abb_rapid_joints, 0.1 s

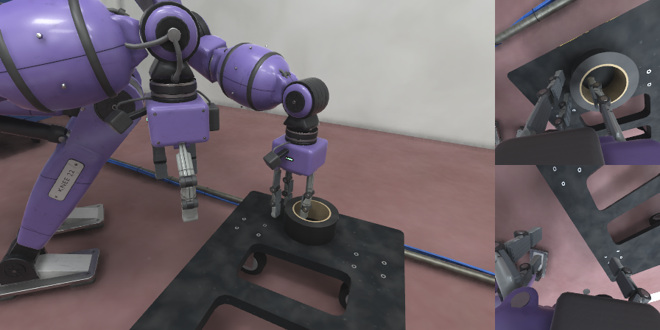R joints 8 11 16 140 17 -101 0, 299 -284 285, 0 0 -100, 0 -100 0, 128. L joints 84 -4 -45 50 19 -80 93, 546 -230 172, 0 0 -100, 55 -84 0, 42. Torso joints 6. Camera 253 -706 555, 31 83 -45, 94 -34 3
T_ROB_R: MoveAbsJ [7.8,11.4,15.5,139.8,17.3,-101.4,0.3], vmax, fine, tool0;
T_ROB_R: g_MoveTo 127.9;
T_ROB_L: MoveAbsJ [83.9,-4.5,-45.1,50.0,18.8,-80.4,93.1], vmax, fine, tool0;
T_ROB_L: g_MoveTo 41.9;
Set_torso [5.9];

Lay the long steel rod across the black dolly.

T_ROB_L: MoveAbsJ [83.5,-4.0,-45.0,52.6,18.7,-82.3,93.5], vmax, fine, tool0;
